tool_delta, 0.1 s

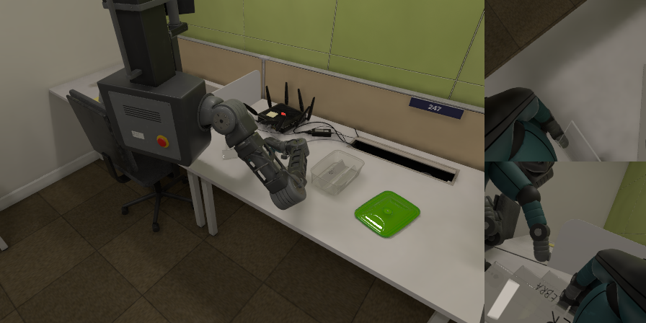R 55 910 1225, -54 81 22, -52 -52 67, 48, tips 15 -3 125, 21 61 125, 4 61 126, -9 33 67. L 15 864 1168, 48 67 57, 44 -74 50, 22, tips 15 -21 124, 15 -72 125, 7 -44 74, -10 -40 66. Base. Camera 955, -2 61 79, 100 4 0

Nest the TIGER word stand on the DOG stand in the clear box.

R500500499500500500501t500499499i500500500r500500500 L500500500500500500499t500500500i499500500m500500500r500501499 B500500500
